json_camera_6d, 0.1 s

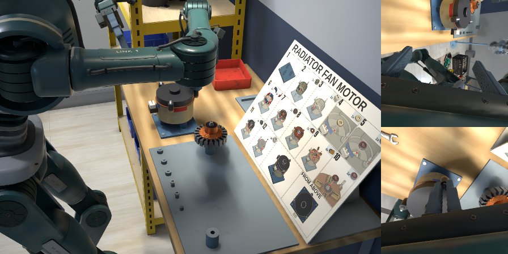R 15 -118 1194, -1 82 57, 83 33 -46, 9. L -206 -257 1291, 40 89 -23, -4 -24 -97, 110. Base. Camera 711, 1 -82 -57
{"right": {"position": [0.015, -0.118, 1.194], "rotation": [0.563, -0.469, 0.680, 0.826, 0.326, -0.459], "gripper": 0.009}, "left": {"position": [-0.206, -0.257, 1.291], "rotation": [0.915, -0.399, 0.056, -0.044, -0.235, -0.971], "gripper": 0.110}, "base": [0.000, 0.000, 0.000]}

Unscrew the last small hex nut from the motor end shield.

{"right": {"position": [0.015, -0.118, 1.194], "rotation": [0.563, -0.469, 0.680, 0.826, 0.326, -0.459], "gripper": 0.024}, "left": {"position": [-0.206, -0.257, 1.291], "rotation": [0.915, -0.399, 0.056, -0.043, -0.235, -0.971], "gripper": 0.110}, "base": [0.000, 0.000, 0.000]}
